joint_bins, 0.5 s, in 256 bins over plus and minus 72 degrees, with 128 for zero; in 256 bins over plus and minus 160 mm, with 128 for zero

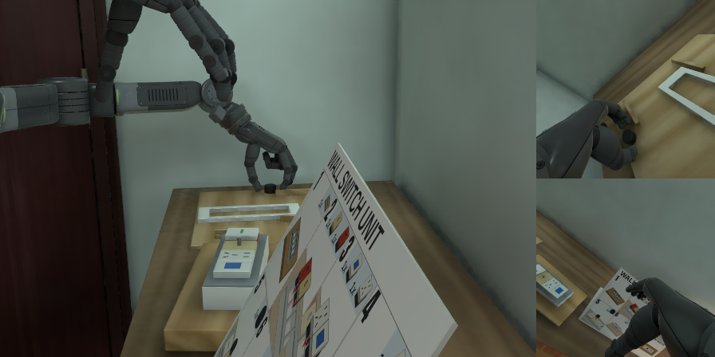R joints 134 45 -76 111 -87 102 -114, 435 -163 333, 0 0 -100, 100 0 0, 96, tips 15 -12 123, 21 106 124, 4 106 125, -13 107 122, -28 104 102. L joints 82 73 -72 62 102 -52 -25, 568 582 24, 4 -3 -100, -99 12 -5, 38, tips 15 -21 124, 24 -74 125, 6 -74 125, -10 -41 65, -21 -39 59. Torso joints 182. Base. Camera 507 -849 422, 4 97 -26, 100 -5 -3

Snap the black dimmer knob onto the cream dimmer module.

128 128 128 128 128 128 128 255 128 128 128 128 128 128 128 128 128 128 128 128 128 128 128 128 128 128 128 128 128 128 47 128 117 129 128 138 128 128 139 129 128 128 128 128 128 128 128 128 128 128
